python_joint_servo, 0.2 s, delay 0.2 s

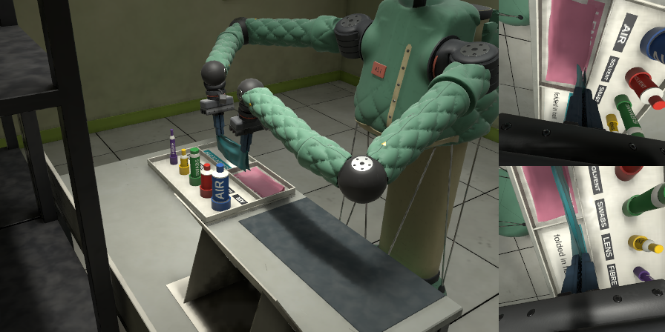R joints 65 76 -74 127 -94 79 -40, 581 -368 150, 1 18 -98, 100 -2 1, 3. L joints 71 13 -82 110 73 -90 4, 578 -209 148, -1 -16 -99, 100 -2 0, 3. Torso joints 644. Base. Camera 1403 1037 871, -50 -73 -47, -83 56 1
right.servo_j([1.130, 1.329, -1.283, 2.215, -1.639, 1.374, -0.690])
right.gripper.move(0.003)
left.servo_j([1.243, 0.220, -1.431, 1.926, 1.275, -1.571, 0.064])
left.gripper.move(0.003)
torso.move(0.644)
base.move(0.000, 0.000, 0.000)

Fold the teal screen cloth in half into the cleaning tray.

right.servo_j([1.091, 1.450, -1.262, 2.124, -1.583, 1.346, -0.908])
left.servo_j([1.246, 0.043, -1.443, 1.758, 1.246, -1.567, 0.084])
